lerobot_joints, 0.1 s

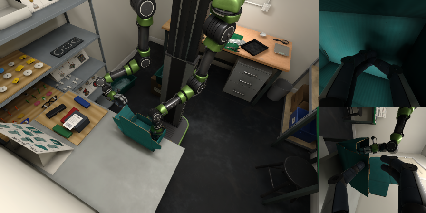R joints 36 -5 83 39 -98 -128, 372 -206 950, 6 99 -12, -14 13 98, 36, tips 0 -28 145, 12 26 146, -12 26 146. L joints -27 -1 79 -25 -81 -58, 441 59 817, 16 -29 -94, 7 96 -28, 0, tips 0 -4 141, 12 0 142, -12 0 145. Torso joints 787. Base. Camera 959 331 1979, -55 -24 -80, -48 88 6
{"right_j1.pos": 36.0, "right_j2.pos": -5.0, "right_j3.pos": 83.4, "right_j4.pos": 39.1, "right_j5.pos": -97.7, "right_j6.pos": -128.3, "right_grip.pos": 29, "right_thumb_x.pos": 0.0, "right_thumb_y.pos": -27.7, "right_thumb_z.pos": 145.2, "right_index_x.pos": 11.5, "right_index_y.pos": 25.7, "right_index_z.pos": 146.4, "right_middle_x.pos": -11.5, "right_middle_y.pos": 25.8, "right_middle_z.pos": 146.1, "left_j1.pos": -26.9, "left_j2.pos": -0.6, "left_j3.pos": 78.9, "left_j4.pos": -25.4, "left_j5.pos": -81.0, "left_j6.pos": -57.9, "left_grip.pos": 0, "left_thumb_x.pos": 0.0, "left_thumb_y.pos": -3.7, "left_thumb_z.pos": 140.6, "left_index_x.pos": 11.5, "left_index_y.pos": -0.5, "left_index_z.pos": 141.8, "left_middle_x.pos": -11.5, "left_middle_y.pos": -0.3, "left_middle_z.pos": 144.9, "t1.pos": 787.1, "forward.pos": 0.0, "left.pos": 0.0, "turn_left.pos": 0.0}

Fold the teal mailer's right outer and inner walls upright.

{"right_j1.pos": 27.9, "right_j2.pos": -4.9, "right_j3.pos": 80.2, "right_j4.pos": 49.4, "right_j5.pos": -97.4, "right_j6.pos": -122.1, "right_grip.pos": 28, "right_thumb_x.pos": 0.0, "right_thumb_y.pos": -27.3, "right_thumb_z.pos": 145.0, "right_index_x.pos": 11.5, "right_index_y.pos": 26.8, "right_index_z.pos": 146.4, "right_middle_x.pos": -11.5, "right_middle_y.pos": 26.8, "right_middle_z.pos": 146.1, "left_j1.pos": -27.0, "left_j2.pos": -0.5, "left_j3.pos": 76.8, "left_j4.pos": -25.9, "left_j5.pos": -79.4, "left_j6.pos": -57.0, "left_grip.pos": 0, "left_thumb_x.pos": 0.0, "left_thumb_y.pos": -18.2, "left_thumb_z.pos": 131.1, "left_index_x.pos": 11.5, "left_index_y.pos": 14.5, "left_index_z.pos": 136.1, "left_middle_x.pos": -11.5, "left_middle_y.pos": 15.5, "left_middle_z.pos": 136.1, "t1.pos": 786.1, "forward.pos": 0.1, "left.pos": 0.0, "turn_left.pos": 0.0}
